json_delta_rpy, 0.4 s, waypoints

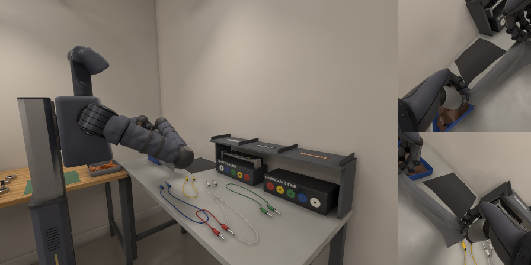R 491 3 136, 0 0 -100, 98 19 0, 0, tips 15 43 122, 20 56 125, 4 54 124, -12 50 122, -28 52 109. L 483 212 138, 0 0 -100, -99 16 0, 0, tips 17 -43 122, 22 -57 125, 4 -56 125, -12 -50 122, -28 -52 109. Base. Camera -33 -955 432, 58 80 -15, 81 -59 -2

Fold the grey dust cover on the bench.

{"right": {"position": {"x": 9.1, "y": -0.4, "z": 6.3}, "rotation": {"roll": 0.1, "pitch": 0.0, "yaw": -0.1}, "thumb": {"thumb_x": 1.9, "thumb_y": 13.1, "thumb_z": -5.4}, "index": {"index_x": -0.6, "index_y": -12.2, "index_z": -5.0}, "middle": {"middle_x": 0.3, "middle_y": -2.3, "middle_z": -1.1}, "ring": {"ring_x": 0.0, "ring_y": -0.1, "ring_z": 0.0}, "little": {"little_x": 0.1, "little_y": 0.0, "little_z": 0.0}}, "left": {"position": {"x": 10.7, "y": 1.0, "z": 6.4}, "thumb": {"thumb_x": 0.0, "thumb_y": -13.6, "thumb_z": -5.8}, "index": {"index_x": -1.3, "index_y": 11.7, "index_z": -4.6}, "middle": {"middle_x": 0.6, "middle_y": 5.5, "middle_z": -2.5}, "ring": {"ring_x": 0.0, "ring_y": 0.1, "ring_z": 0.0}, "little": {"little_x": 0.1, "little_y": 0.0, "little_z": 0.0}}, "base": {"forward": 0.2, "left": 0.0, "turn_left": 0.0}}
